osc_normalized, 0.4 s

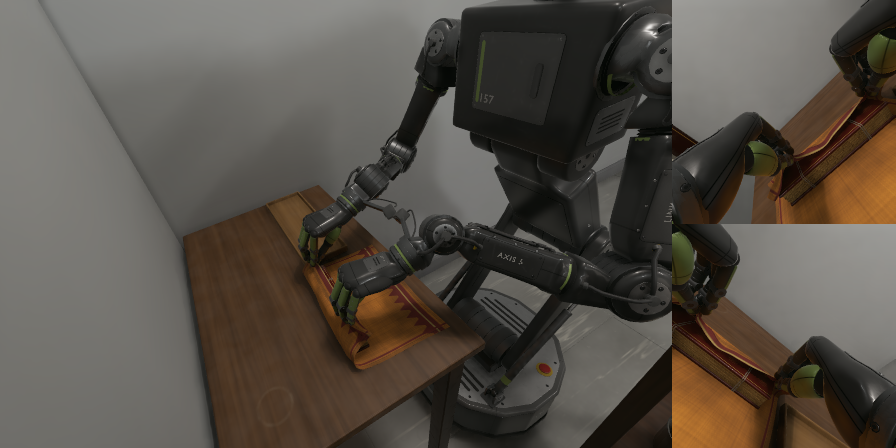R 518 -105 62, 46 1 -89, 89 8 46, 0, tips 14 41 126, 21 52 126, 3 51 126, -13 47 121, -28 49 110. L 526 58 71, 46 -6 -89, -86 24 -46, 0, tips 14 -41 125, 21 -52 126, 4 -51 125, -13 -47 122, -28 -49 109. Base. Camera 652 415 549, -29 -75 -60, -88 45 -14

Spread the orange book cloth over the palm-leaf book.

[-0.001, 0.003, -0.008, 0.003, 0.014, 0.000, 1.00, 0.000, 0.000, 0.000, 0.000, 0.000, 0.000, 0.000, 0.000, 0.000, 0.000, 0.000, 0.000, 0.000, 0.000, 0.000, -0.004, 0.014, -0.008, -0.002, 0.045, 0.000, 1.00, 0.000, 0.000, 0.000, 0.000, 0.000, 0.000, 0.000, 0.000, 0.000, 0.000, 0.000, 0.000, 0.000, 0.000, 0.000, 0.002, -0.002, -0.001]
